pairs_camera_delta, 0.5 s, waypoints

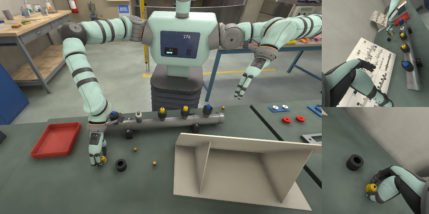R -223 195 555, 0 76 65, -13 65 -75, 24, tips 13 21 104, 20 57 105, 5 58 105. L 300 -64 531, 0 76 65, 65 -49 58, 81, tips 13 10 103, 20 -89 104, 5 -89 105. Base. Camera 528, 0 -76 -65

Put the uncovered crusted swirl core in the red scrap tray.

R: position x=+22 y=-127 z=-78 rotation rx=-0.2 ry=+0.4 rz=+0.4 grip=+2 thumb thumb_x=+0 thumb_y=-1 thumb_z=+0 index index_x=+0 index_y=+1 index_z=+0 middle middle_x=+0 middle_y=+1 middle_z=+0 | L: position x=+0 y=+0 z=+0 thumb thumb_x=+0 thumb_y=+0 thumb_z=+0 index index_x=+0 index_y=+0 index_z=+0 middle middle_x=+0 middle_y=+0 middle_z=+0 | base forward=+0 left=+0 turn_left=+0.0
